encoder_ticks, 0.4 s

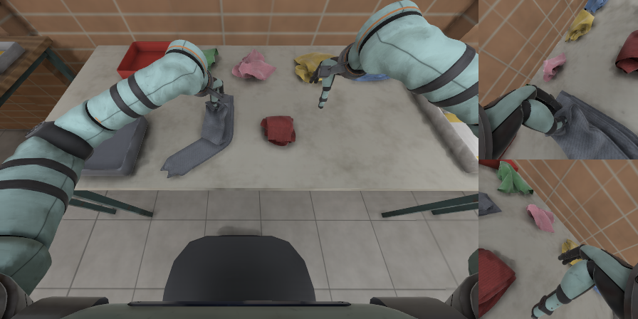R joints 73 68 -43 114 89 -101 89, 570 -220 131, 0 0 -100, 100 0 0, 81, tips 13 -10 103, 18 89 104, 3 90 105. L joints 73 42 -47 106 77 -104 84, 576 67 74, -1 1 -100, -97 26 1, 0, tips 12 -36 102, 18 -48 104, 3 -48 104. Torso joints 155. Base. Head 0 49. Camera 194 -1 446, 46 0 -89, 0 -100 0
2875,2824,1562,3348,3063,902,3065,81,13,-10,103,18,89,104,3,90,105,2884,2520,1517,3249,2921,869,3009,0,12,-36,102,18,-48,104,3,-48,104,155,0,0,2048,2048,2602

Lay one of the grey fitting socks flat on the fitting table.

2874,2824,1562,3348,3064,902,3064,81,13,-11,104,18,89,104,3,90,105,2857,2484,1494,3201,2834,900,3037,0,14,-46,98,17,-41,102,4,-46,103,155,0,0,2048,2048,2602
